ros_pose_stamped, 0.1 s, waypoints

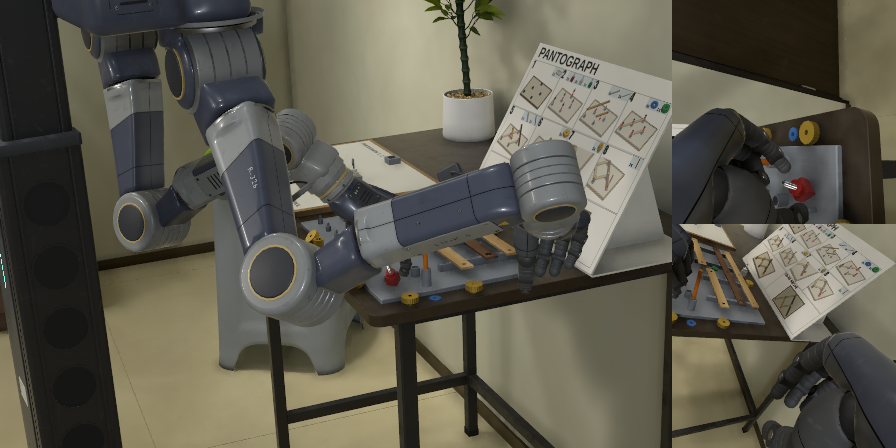R 354 -472 128, 6 30 -95, 70 66 26, 20, tips 15 30 124, 21 64 126, 4 64 125, -12 65 122, -28 67 109. L 333 -160 41, 36 24 -90, -51 86 2, 17, tips 15 -24 124, 15 -70 126, 7 -43 74, -10 -40 66, -22 -39 60. Base. Camera -366 -1489 629, 40 86 -33, 90 -44 -6
right_pose: {position: {x: 0.3544, y: -0.4723, z: 0.1285}, orientation: {x: -0.381, y: -0.911, z: -0.154, w: 0.030}}
right_gripper: {position: 0.0195}
right_thumb: {thumb_x: 0.0150, thumb_y: 0.0296, thumb_z: 0.1243}
right_index: {index_x: 0.0210, index_y: 0.0641, index_z: 0.1255}
right_middle: {middle_x: 0.0040, middle_y: 0.0643, middle_z: 0.1255}
right_ring: {ring_x: -0.0125, ring_y: 0.0648, ring_z: 0.1218}
right_little: {little_x: -0.0277, little_y: 0.0673, little_z: 0.1089}
left_pose: {position: {x: 0.3333, y: -0.1595, z: 0.0415}, orientation: {x: -0.257, y: 0.941, z: 0.069, w: 0.208}}
left_gripper: {position: 0.0174}
left_thumb: {thumb_x: 0.0151, thumb_y: -0.0241, thumb_z: 0.1244}
left_index: {index_x: 0.0154, index_y: -0.0696, index_z: 0.1257}
left_middle: {middle_x: 0.0066, middle_y: -0.0434, middle_z: 0.0743}
left_ring: {ring_x: -0.0099, ring_y: -0.0402, ring_z: 0.0662}
left_little: {little_x: -0.0216, little_y: -0.0392, little_z: 0.0597}
base: {forward: 0.0000, left: 0.0000, turn_left: 0.000}

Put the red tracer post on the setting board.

right_pose: {position: {x: 0.3541, y: -0.4723, z: 0.1281}, orientation: {x: -0.381, y: -0.911, z: -0.152, w: 0.030}}
right_thumb: {thumb_x: 0.0150, thumb_y: 0.0288, thumb_z: 0.1239}
right_index: {index_x: 0.0210, index_y: 0.0638, index_z: 0.1253}
right_middle: {middle_x: 0.0041, middle_y: 0.0650, middle_z: 0.1251}
right_ring: {ring_x: -0.0125, ring_y: 0.0653, ring_z: 0.1218}
right_little: {little_x: -0.0276, little_y: 0.0674, little_z: 0.1089}
left_pose: {position: {x: 0.3360, y: -0.1582, z: 0.0291}, orientation: {x: -0.258, y: 0.941, z: 0.068, w: 0.208}}
left_thumb: {thumb_x: 0.0152, thumb_y: -0.0240, thumb_z: 0.1244}
left_index: {index_x: 0.0153, index_y: -0.0697, index_z: 0.1257}
left_middle: {middle_x: 0.0066, middle_y: -0.0434, middle_z: 0.0737}
left_ring: {ring_x: -0.0099, ring_y: -0.0402, ring_z: 0.0663}
left_little: {little_x: -0.0211, little_y: -0.0392, little_z: 0.0591}
base: {forward: 0.0001, left: -0.0004, turn_left: 0.000}
